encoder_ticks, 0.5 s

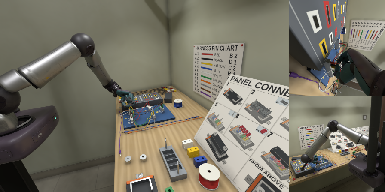R joints -32 66 33 81 -88 92 81, 487 268 57, 0 -79 -62, 100 0 1, 0, tips 16 42 105, 20 50 107, 7 44 63, -10 41 57, -22 41 51. Torso joints 663. Base. Camera 482 -495 405, 13 93 -35, 98 -18 -12
1680,2803,2425,2967,1043,3097,2964,0,16,42,105,20,50,107,7,44,63,-10,41,57,-22,41,51,663,0,0,2048

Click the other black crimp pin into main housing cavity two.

1680,2822,2432,2960,1035,3101,2967,0,18,45,103,20,44,105,7,44,67,-10,42,59,-21,41,54,663,0,0,2048
